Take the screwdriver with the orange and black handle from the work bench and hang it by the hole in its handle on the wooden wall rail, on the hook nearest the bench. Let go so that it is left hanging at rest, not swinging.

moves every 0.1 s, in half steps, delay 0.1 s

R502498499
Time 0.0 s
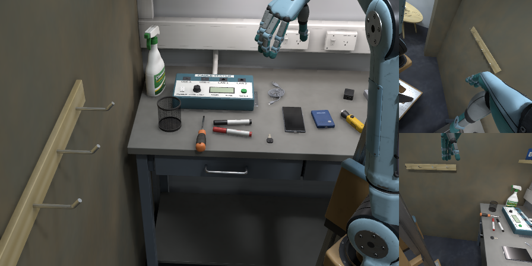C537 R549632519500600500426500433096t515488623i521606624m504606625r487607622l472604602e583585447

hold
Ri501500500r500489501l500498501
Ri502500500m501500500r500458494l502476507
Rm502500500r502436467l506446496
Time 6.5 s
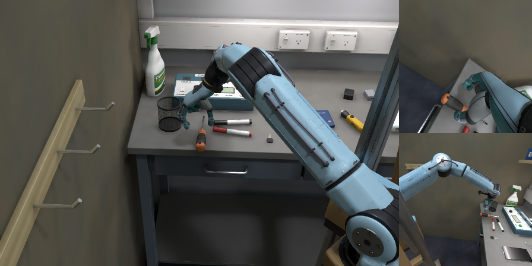C537 R496736581513599492401513505057t515510625i523583626m506583625r490541566l479539560e529642501

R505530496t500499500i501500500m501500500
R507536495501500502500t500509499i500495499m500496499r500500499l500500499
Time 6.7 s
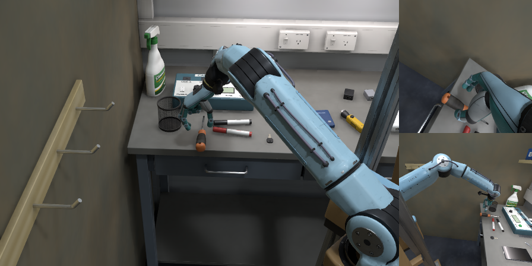C537 R496737581513599492401513505052t515513625i523580626m506580625r490541566l479539560e529643502

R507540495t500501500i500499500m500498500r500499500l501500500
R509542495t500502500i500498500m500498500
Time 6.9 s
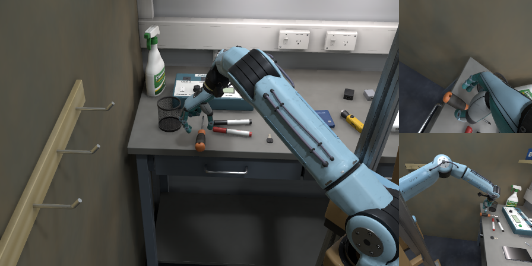C537 R496740581513599492401513505050t515514624i524579625m506580625r490541566l479539560e529644502

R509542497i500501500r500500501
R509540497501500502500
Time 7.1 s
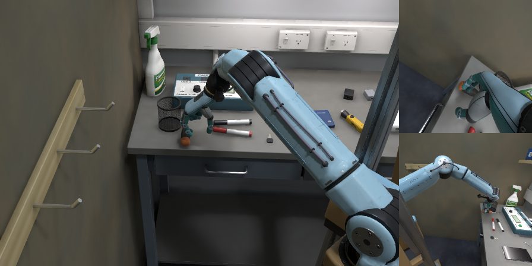C537 R497744580512599492401513505046t515516624i524578625m506578625r490540566l479539560e529645503

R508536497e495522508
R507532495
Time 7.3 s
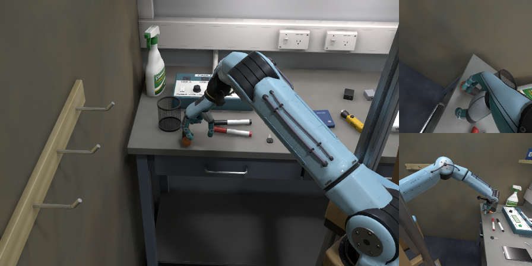C537 R497747580512599493401513505046t515516624i524578625m506578625r490540566l479539560e529646504

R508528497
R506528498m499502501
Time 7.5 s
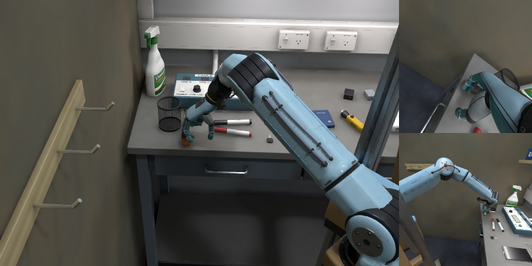C537 R497749580511599493401511505046t515516625i524578625m507576624r490540566l479539560e529647504

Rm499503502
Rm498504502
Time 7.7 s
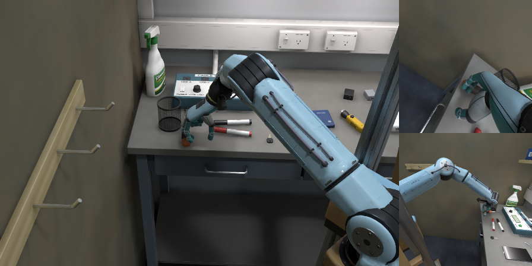C537 R497749580509599494401510505045t515516625i524578625m507575624r490540566l479539560e529648504

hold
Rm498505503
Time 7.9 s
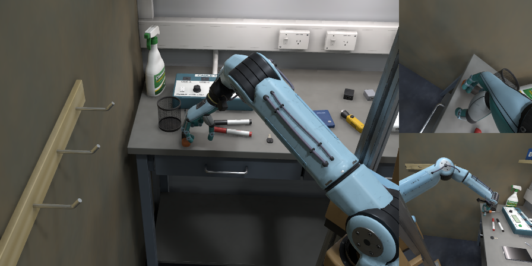C537 R497749580508599494400509504045t515516625i524578625m507575624r490540566l479539560e530647505

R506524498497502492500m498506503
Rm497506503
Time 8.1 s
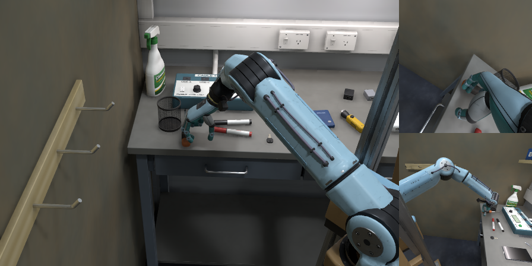C537 R497749580508600494400508504045t515516625i524578625m507575624r490540566l479539560e530647505

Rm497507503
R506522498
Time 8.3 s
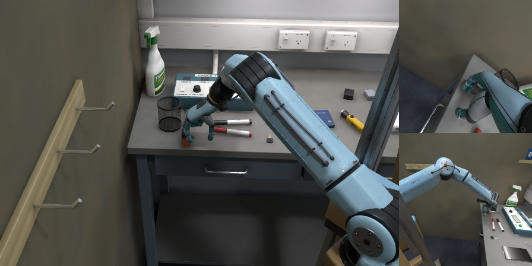C537 R497749580507600494400508505045t515516625i524578625m507575624r490540566l479539560e530647505

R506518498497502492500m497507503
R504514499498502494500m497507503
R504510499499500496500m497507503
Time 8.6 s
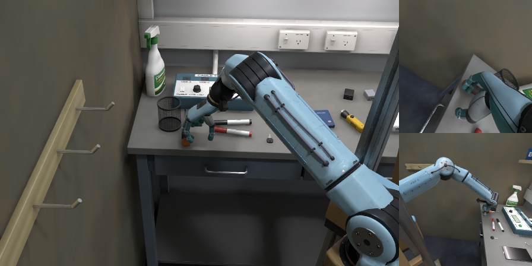C537 R497749580507600494400508504046t515516625i524578625m507576625r490540566l479539560e530647505

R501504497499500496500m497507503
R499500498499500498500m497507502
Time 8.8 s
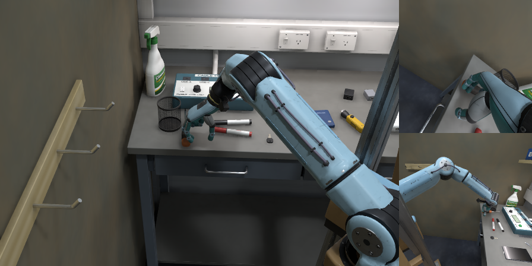C537 R497749580507600494400507504046t515516625i524578625m506577626r490540566l479539560e530647505

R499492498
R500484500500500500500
